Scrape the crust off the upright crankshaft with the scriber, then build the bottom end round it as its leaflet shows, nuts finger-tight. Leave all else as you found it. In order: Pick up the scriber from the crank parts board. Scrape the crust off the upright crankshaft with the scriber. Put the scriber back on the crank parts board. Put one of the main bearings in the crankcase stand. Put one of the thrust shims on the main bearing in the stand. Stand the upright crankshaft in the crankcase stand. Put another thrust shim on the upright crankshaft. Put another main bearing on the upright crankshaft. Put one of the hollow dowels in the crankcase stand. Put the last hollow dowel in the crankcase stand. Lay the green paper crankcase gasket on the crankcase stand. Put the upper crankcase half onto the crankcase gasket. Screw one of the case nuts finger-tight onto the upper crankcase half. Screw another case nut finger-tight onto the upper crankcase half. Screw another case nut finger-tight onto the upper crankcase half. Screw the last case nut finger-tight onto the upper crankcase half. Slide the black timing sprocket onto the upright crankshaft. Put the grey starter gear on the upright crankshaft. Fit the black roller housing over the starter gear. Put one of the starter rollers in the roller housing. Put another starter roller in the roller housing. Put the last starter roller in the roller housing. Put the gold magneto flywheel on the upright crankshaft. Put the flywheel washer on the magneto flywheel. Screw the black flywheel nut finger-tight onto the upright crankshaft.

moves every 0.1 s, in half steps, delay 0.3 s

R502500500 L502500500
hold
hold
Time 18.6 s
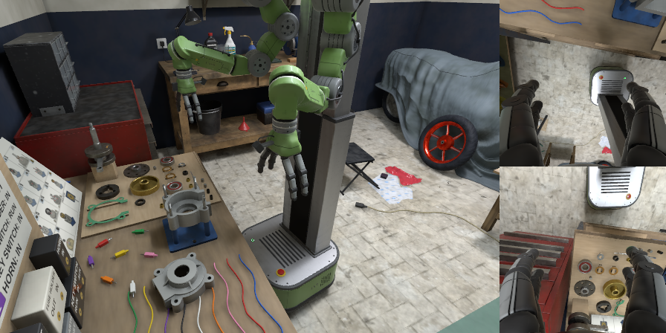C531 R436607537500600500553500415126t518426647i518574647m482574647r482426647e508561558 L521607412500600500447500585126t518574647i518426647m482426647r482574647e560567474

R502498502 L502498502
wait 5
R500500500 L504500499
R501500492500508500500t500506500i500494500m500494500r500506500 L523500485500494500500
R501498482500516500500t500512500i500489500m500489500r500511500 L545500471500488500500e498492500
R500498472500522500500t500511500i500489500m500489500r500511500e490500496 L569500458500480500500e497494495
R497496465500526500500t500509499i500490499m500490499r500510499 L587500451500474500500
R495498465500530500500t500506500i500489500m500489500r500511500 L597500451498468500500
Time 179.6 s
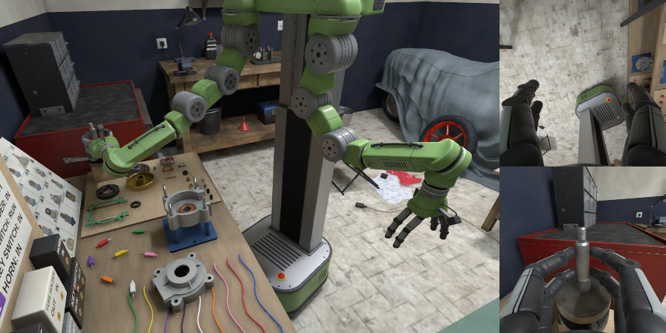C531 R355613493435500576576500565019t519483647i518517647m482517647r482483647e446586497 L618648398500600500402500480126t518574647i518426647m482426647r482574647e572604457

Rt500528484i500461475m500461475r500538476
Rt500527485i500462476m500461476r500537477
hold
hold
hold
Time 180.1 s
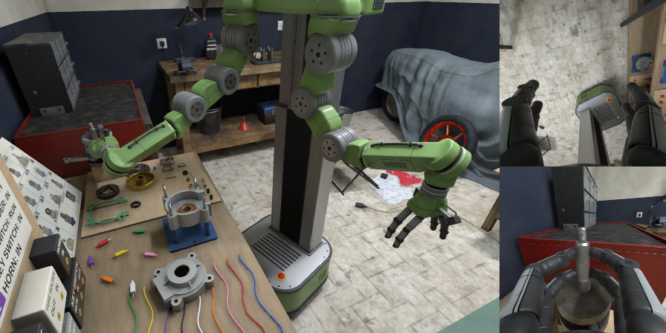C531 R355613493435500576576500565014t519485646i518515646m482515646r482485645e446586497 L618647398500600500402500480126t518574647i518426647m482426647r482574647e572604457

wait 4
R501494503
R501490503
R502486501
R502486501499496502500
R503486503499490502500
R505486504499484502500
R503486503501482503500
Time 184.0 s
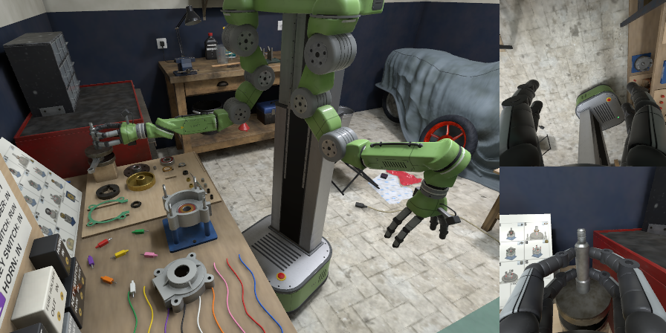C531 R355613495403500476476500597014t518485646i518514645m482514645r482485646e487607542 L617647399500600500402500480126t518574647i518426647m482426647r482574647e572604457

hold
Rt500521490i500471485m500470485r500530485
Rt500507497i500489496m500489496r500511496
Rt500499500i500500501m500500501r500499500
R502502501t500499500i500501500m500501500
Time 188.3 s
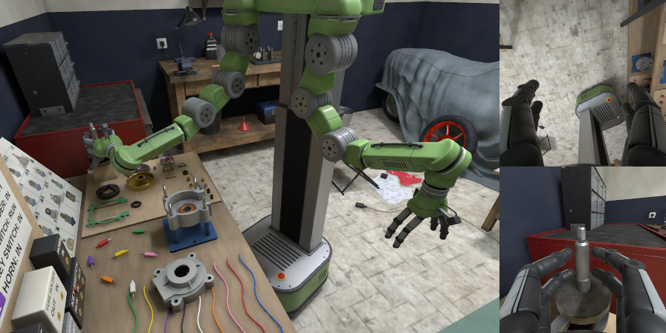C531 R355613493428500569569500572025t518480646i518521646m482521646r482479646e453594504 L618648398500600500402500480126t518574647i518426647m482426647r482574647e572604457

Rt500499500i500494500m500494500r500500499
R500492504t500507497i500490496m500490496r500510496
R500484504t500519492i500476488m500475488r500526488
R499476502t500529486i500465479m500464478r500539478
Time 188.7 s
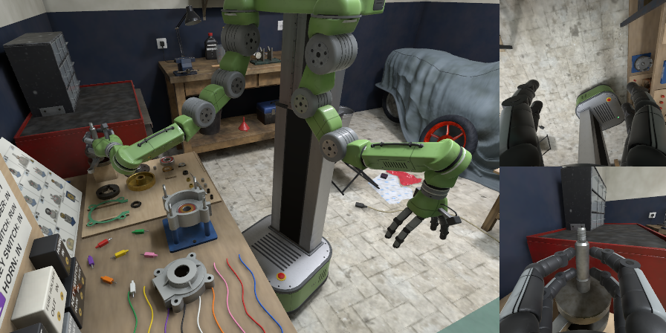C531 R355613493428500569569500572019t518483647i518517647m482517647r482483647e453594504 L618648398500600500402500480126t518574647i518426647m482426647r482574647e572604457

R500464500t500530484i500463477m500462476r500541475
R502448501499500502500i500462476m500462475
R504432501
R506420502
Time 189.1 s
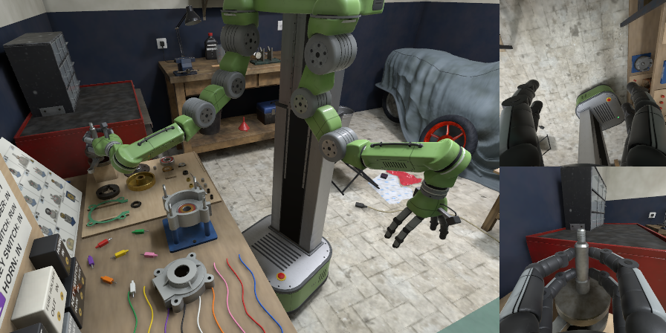C531 R355613494428500569569499572014t518484646i518514646m482514646r482484646e453594505 L617647398500600500402500480126t518574647i518426647m482426647r482574647e572604457

R506422500
R504426500
R503434499
R502436501
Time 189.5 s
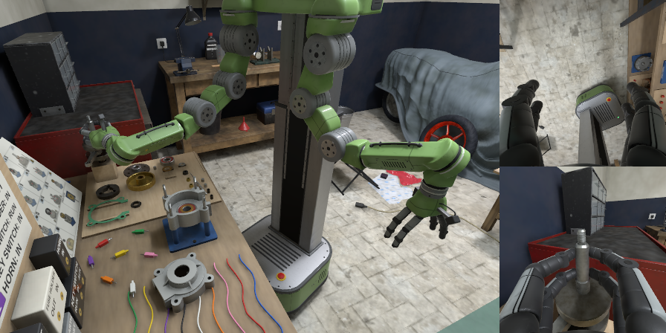C531 R355604494428501569569499572014t517485646i518514646m482514646r482485646e455594506 L617647399500600500402500480126t518574647i518426647m482426647r482574647e572604457

R504436501
R506442502
R508450503
R506464502
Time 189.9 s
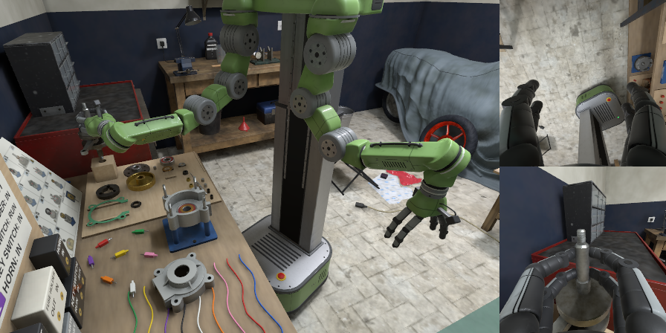C531 R355592494428501569569499572014t517485646i518514646m482514646r482485646e455591506 L617647399500600500402500480126t518574647i518426647m482426647r482574647e572604457

hold
hold
hold
hold
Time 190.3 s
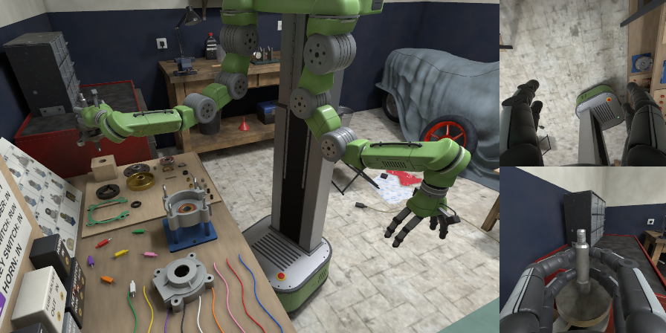C531 R355585494428501569569500572014t517485646i518514646m482514646r482485646e455590506 L617647399500600500402500480126t518574647i518426647m482426647r482574647e572604457

hold
R510484502
R512482502
R512480502
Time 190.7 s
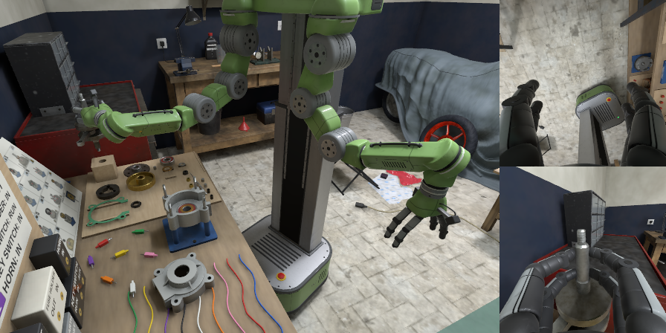C531 R354585494428501569569499572014t517485646i518514646m482514646r482485646e454590506 L617647399500600500402500480126t518574647i518426647m482426647r482574647e572604457

R508482501
hold
hold
hold
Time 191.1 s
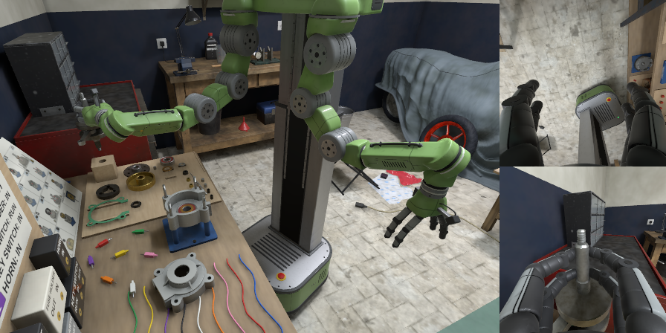C531 R355584494428500569569499572014t517485646i518514646m482514646r482485646e455590506 L617647399500600500402500480126t518574647i518426647m482426647r482574647e572604457

R513482481499492502500
R522478459499482502500
R537474446499476502500
R550472446499474502500
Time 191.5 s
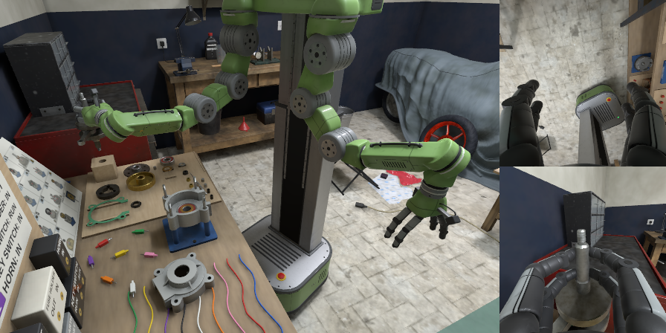C531 R355584493428501569569499572014t517485646i518514646m482514646r482485646e455590506 L617647399500600500402500480126t518574647i518426647m482426647r482574647e572604457

R557470451500472500500
R559470456500472500500
R558468460499472502500
R557470461499472502500
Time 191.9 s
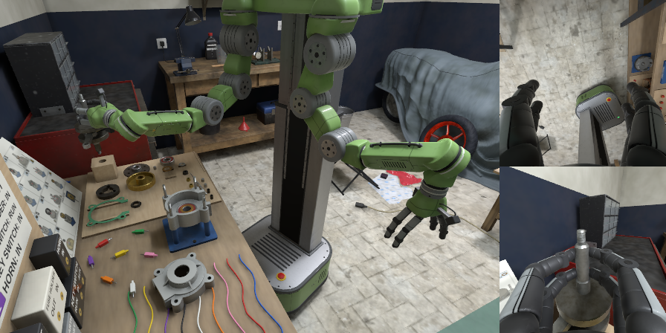C531 R362582482417501555555500583014t517485646i518514646m482514646r482485646e461593507 L617647398500600500402500480126t518574647i518426647m482426647r482574647e572604457

R557470461499472502500
R559472462499472502500
R558470464499472502500
R557470466497472501500
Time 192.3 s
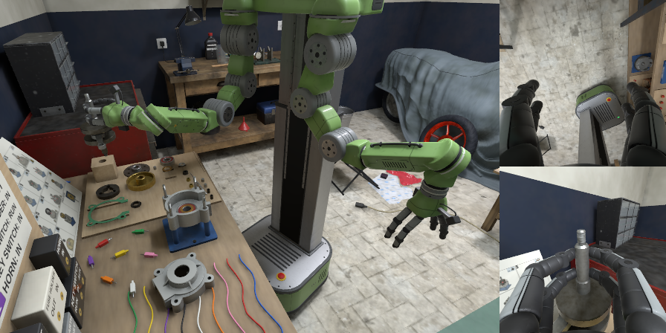C531 R373579472407501537537499593014t517485646i518514646m482514646r482485646e471597512 L617647399500600500402500480126t518574647i518426647m482426647r482574647e572604457

R557470468497470501500
R555472467499470502500
R554474469499472502500
R554474469497472501500
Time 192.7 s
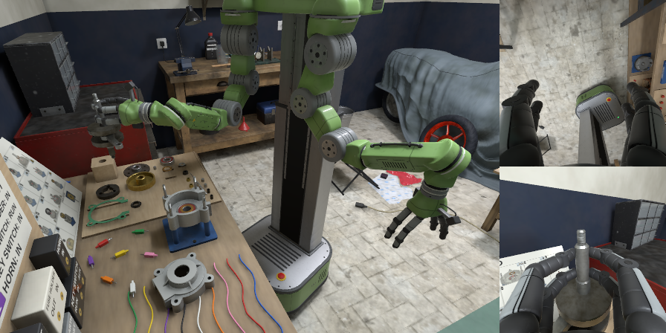C531 R384576463401501517517500599014t517485646i518514646m482514646r482485646e478599518 L617647398500600500402500480126t518574647i518426647m482426647r482574647e572604457

R554474471497470501500
R555472471499470502500
R555472471500470500500
R555474471498470499500
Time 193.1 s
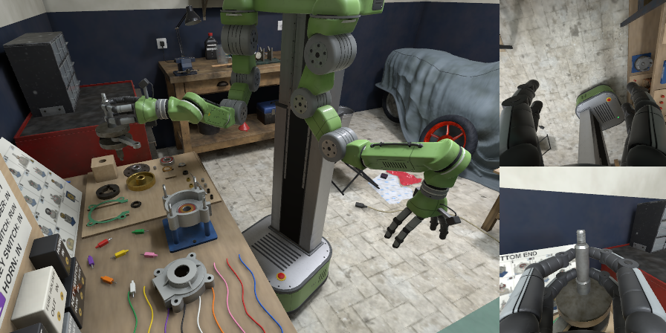C531 R395573455400501496496500600013t517485646i518514646m482514646r482485646e484601524 L617647398500600500402500480126t518574647i518426647m482426647r482574647e572604457

R554476471497472501500
R554474471497472501500
R554474471497470501500
R555476471497470501500
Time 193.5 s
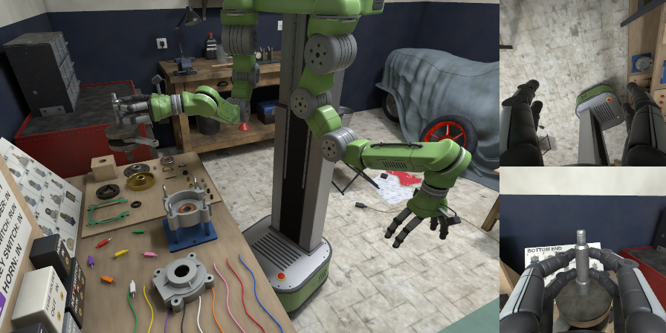C531 R406571448403502475475500597013t517485646i518514646m482514646r482485646e488602530 L618648398500600500402500480126t518574647i518426647m482426647r482574647e572604457

R558476470500470500500
R558474470500470500500
R558474470497470501500
R558478470497470501500
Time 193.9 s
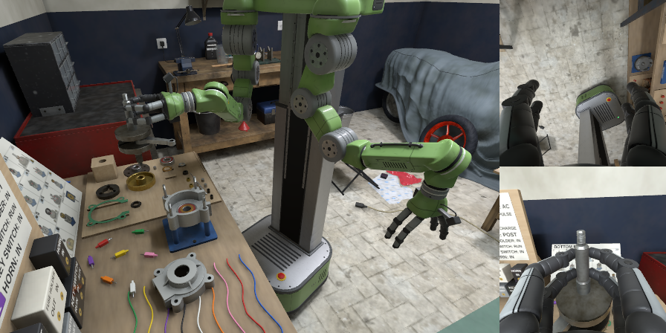C531 R419568439412502453453500588013t517485646i518514646m482514646r482485646e490602536 L618648398500600500402500480126t518574647i518426647m482426647r482574647e572604457

R561478469498470499500
R563480468498470499500
R564480466498470499500
R566486467498470499500
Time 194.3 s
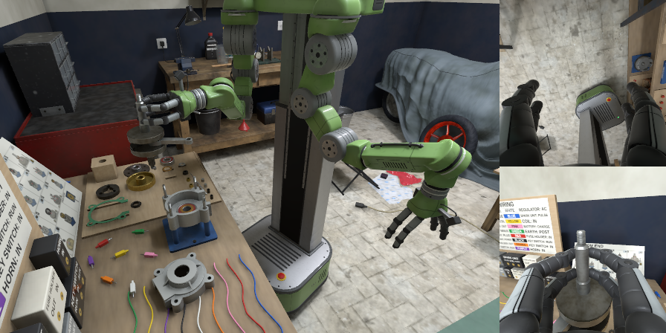C531 R429567432422502438438500578013t517485646i518514646m482514646r482485646e491602539 L618648398500600500402500480126t518574647i518426647m482426647r482574647e572604457

R568490467497468501500
R565498469497470501500
R549508478498476499500
R530518488498482499500
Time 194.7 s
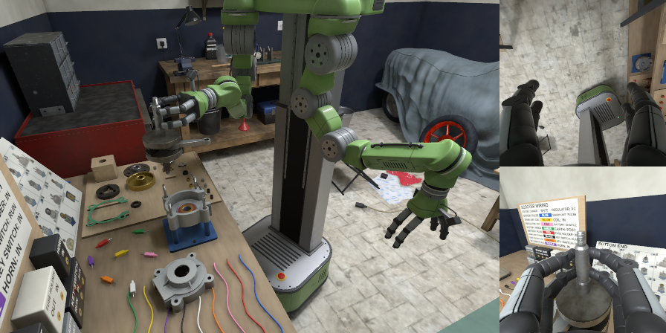C531 R443567424436502423423500564013t517485646i518514646m482514646r482485646e492601540 L618648398500600500402500480126t518574647i518426647m482426647r482574647e572604457

R513522499498490499500
R505520504
R502520507
R502522505
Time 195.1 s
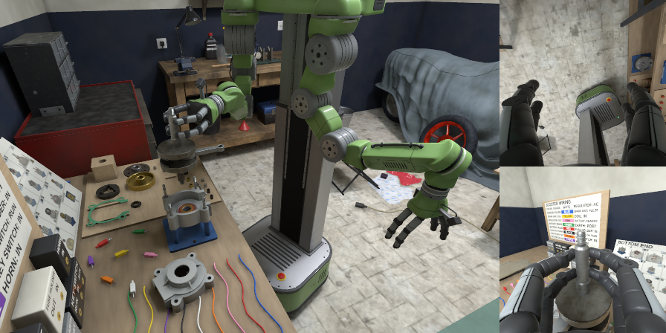C531 R452572418449502414414500551013t517485646i518514646m482514646r482485646e492602542 L618648398500600500402500480126t518574647i518426647m482426647r482574647e572604457

R502524505
R502522505
R502524505
R502524505
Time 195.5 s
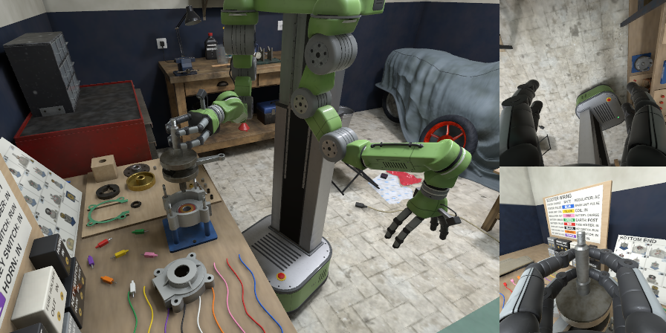C531 R452579418450502414414500551013t517485646i518514646m482514646r482485646e492604545 L618648398500600500402500480126t518574647i518426647m482426647r482574647e572604457

R502520505
R502514505
R502502505
hold
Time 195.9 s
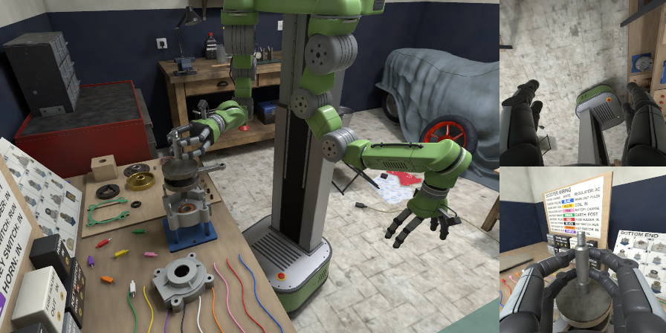C531 R452587418450502414414500550013t517485646i518514646m482514646r482485646e492606547 L618648398500600500402500480126t518574647i518426647m482426647r482574647e572604457

hold
hold
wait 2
R500486506
R497486508
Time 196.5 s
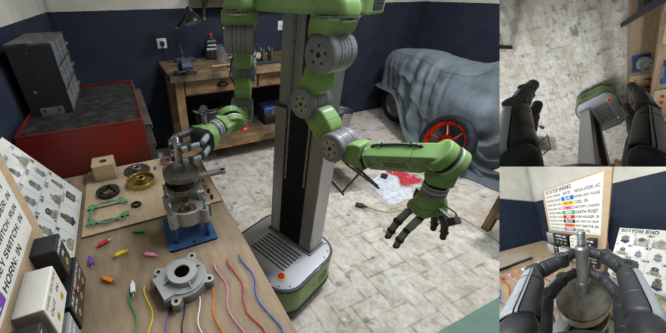C531 R452590418450502414414500550013t517485646i518514646m482514646r482485646e493607548 L618648398500600500402500480126t518574647i518426647m482426647r482574647e572604457

hold
hold
hold
R505488504
R505492504499498497500
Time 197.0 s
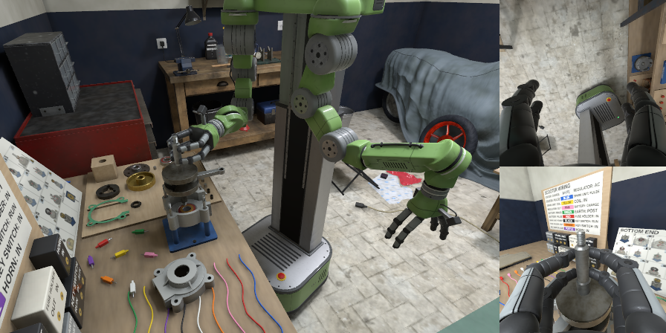C531 R451590419450502414414500550013t517485646i518514646m482514646r482485646e493607548 L618648398500600500402500480126t518574647i518426647m482426647r482574647e572604457

R503494503
R502494505499500497500
R502498505
R502502505
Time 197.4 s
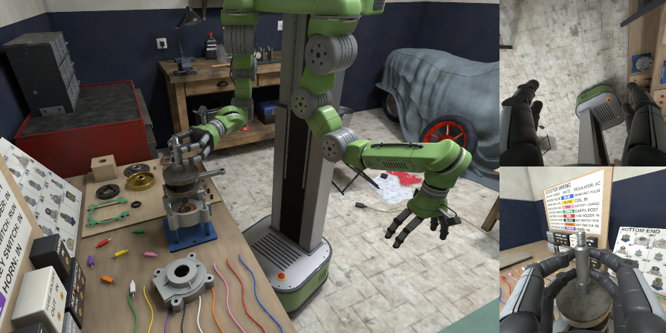C531 R452591419450503413413501550013t517485646i518514646m482514646r482485646e493607548 L618648398500600500402500480126t518574647i518426647m482426647r482574647e572604457

R502508505
R502510505
R502514505
R502512505
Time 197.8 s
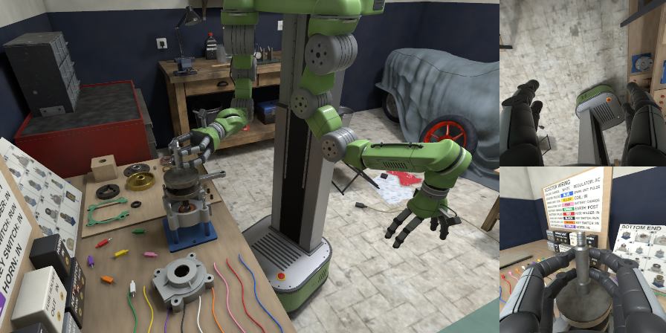C531 R452593419450503413413502550013t517485646i518514645m482514646r482485646e493608548 L618648398500600500402500480126t518574647i518426647m482426647r482574647e572604457

R502514505
R502514505
R503514503
R503514503
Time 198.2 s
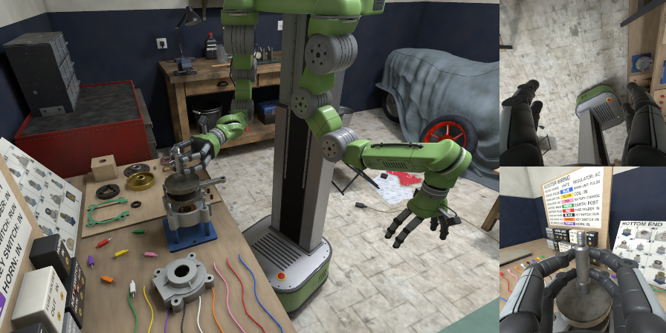C531 R452599419450503413413502550013t517485646i518514645m482514646r482485646e493609549 L618648398500600500402500480126t518574647i518426647m482426647r482574647e572604457

R502516505
R502514505
R502510505
R502508505
